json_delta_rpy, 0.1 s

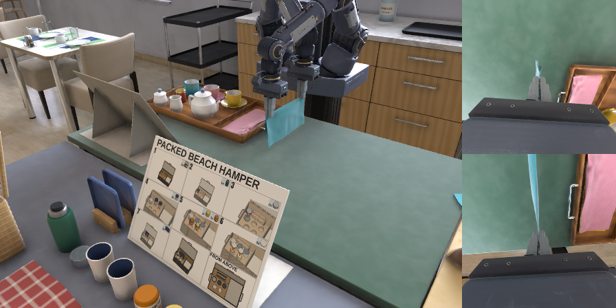R 389 176 164, 0 1 -100, -1 -100 -1, 2. L 598 171 164, 0 0 -100, -2 -100 0, 2. Base. Camera 1587 844 711, -65 -56 -51, -64 77 -3

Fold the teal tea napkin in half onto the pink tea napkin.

{"right": {"position": {"x": -4.1, "y": -11.2, "z": -0.4}, "grip": 0.00}, "left": {"position": {"x": -3.9, "y": -12.3, "z": 0.6}, "grip": 0.00}}
